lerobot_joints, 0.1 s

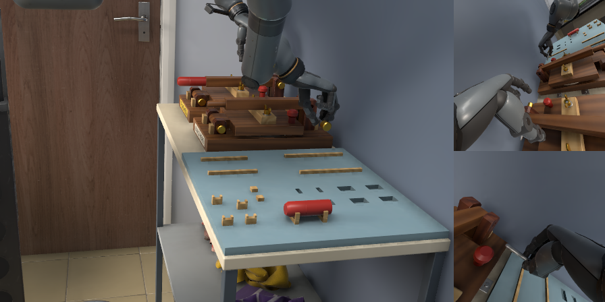R joints 67 53 -107 97 9 -56 119, 630 -167 901, 22 -4 -98, 96 -19 22, 4, tips 16 36 123, 24 56 125, 6 57 124, -14 43 56. L joints 51 59 -53 74 119 -52 -63, 653 234 978, 8 -19 -98, -38 90 -21, 56, tips 17 3 124, 28 -95 125, 6 -44 75, -13 -41 66. Torso joints 766. Base. Camera -91 -1167 1246, 41 85 -34, 91 -41 6
{"right_j1.pos": 66.7, "right_j2.pos": 53.1, "right_j3.pos": -106.7, "right_j4.pos": 97.1, "right_j5.pos": 8.7, "right_j6.pos": -55.8, "right_j7.pos": 119.2, "right_grip.pos": 4, "right_thumb_x.pos": 16.1, "right_thumb_y.pos": 36.0, "right_thumb_z.pos": 123.2, "right_index_x.pos": 24.3, "right_index_y.pos": 56.0, "right_index_z.pos": 124.7, "right_middle_x.pos": 5.6, "right_middle_y.pos": 56.5, "right_middle_z.pos": 124.2, "right_ring_x.pos": -13.6, "right_ring_y.pos": 43.3, "right_ring_z.pos": 56.1, "left_j1.pos": 50.6, "left_j2.pos": 58.7, "left_j3.pos": -53.5, "left_j4.pos": 73.5, "left_j5.pos": 119.4, "left_j6.pos": -52.2, "left_j7.pos": -62.9, "left_grip.pos": 58, "left_thumb_x.pos": 16.8, "left_thumb_y.pos": 2.8, "left_thumb_z.pos": 123.6, "left_index_x.pos": 28.0, "left_index_y.pos": -95.1, "left_index_z.pos": 125.0, "left_middle_x.pos": 5.6, "left_middle_y.pos": -43.8, "left_middle_z.pos": 75.0, "left_ring_x.pos": -13.2, "left_ring_y.pos": -40.8, "left_ring_z.pos": 66.4, "t1.pos": 766.0, "forward.pos": 0.0, "left.pos": 0.0, "turn_left.pos": 0.0}

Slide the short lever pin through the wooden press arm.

{"right_j1.pos": 67.2, "right_j2.pos": 47.7, "right_j3.pos": -105.0, "right_j4.pos": 91.4, "right_j5.pos": 10.9, "right_j6.pos": -55.8, "right_j7.pos": 117.6, "right_grip.pos": 0, "right_thumb_x.pos": 20.5, "right_thumb_y.pos": 62.6, "right_thumb_z.pos": 111.6, "right_index_x.pos": 23.3, "right_index_y.pos": 40.2, "right_index_z.pos": 117.9, "right_middle_x.pos": 5.6, "right_middle_y.pos": 43.9, "right_middle_z.pos": 117.0, "right_ring_x.pos": -13.4, "right_ring_y.pos": 43.4, "right_ring_z.pos": 56.1, "left_j1.pos": 50.6, "left_j2.pos": 58.9, "left_j3.pos": -53.5, "left_j4.pos": 73.9, "left_j5.pos": 119.3, "left_j6.pos": -52.1, "left_j7.pos": -62.7, "left_grip.pos": 58, "left_thumb_x.pos": 17.3, "left_thumb_y.pos": 2.2, "left_thumb_z.pos": 123.6, "left_index_x.pos": 28.5, "left_index_y.pos": -95.8, "left_index_z.pos": 124.9, "left_middle_x.pos": 5.6, "left_middle_y.pos": -43.9, "left_middle_z.pos": 75.1, "left_ring_x.pos": -13.2, "left_ring_y.pos": -40.8, "left_ring_z.pos": 66.4, "t1.pos": 766.2, "forward.pos": 0.0, "left.pos": 0.0, "turn_left.pos": 0.0}
